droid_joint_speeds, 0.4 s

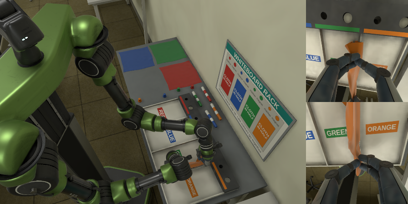R joints -29 8 94 46 -99 98, 414 69 111, -5 9 -99, 49 -86 -10, 0, tips 0 -1 142, 12 11 145, -12 11 144. L joints -4 11 92 28 -83 126, 554 147 108, -6 9 -99, 49 -86 -11, 0, tips 0 3 141, 12 -1 143, -12 -7 145. Torso joints 685. Base. Camera 475 -379 1227, -18 59 -78, 97 22 -6

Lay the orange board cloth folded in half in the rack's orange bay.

[0.21, 0.01, -0.20, 0.13, -0.02, -0.26, 1.00, 0.000, 0.000, 0.000, 0.000, 0.000, 0.000, 0.000, 0.000, 0.000, -0.16, 0.14, -0.31, -0.15, 0.15, 0.08, 1.00, 0.000, 0.000, 0.000, 0.000, 0.000, 0.000, 0.000, 0.000, 0.000, 0.000, 0.000, 0.000, 0.000]
